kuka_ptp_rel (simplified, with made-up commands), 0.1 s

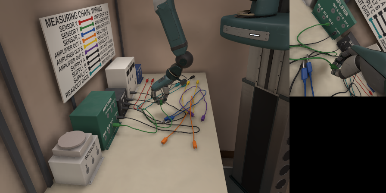R joints 37 70 128 -56 -13, 358 -217 73, -6 -12 -99, 89 -45 0, 9, tips 14 34 124, 23 58 125, 7 58 126. Torso joints 848. Base. Camera 714 654 567, -27 -86 -44, -93 34 -9

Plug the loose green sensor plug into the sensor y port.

GRIP(0.0)
SET_thumb({thumb_x -0.4, thumb_y -1.2, thumb_z 0.5})
SET_base({forward 20.0, left 0.0, turn_left 0.09})
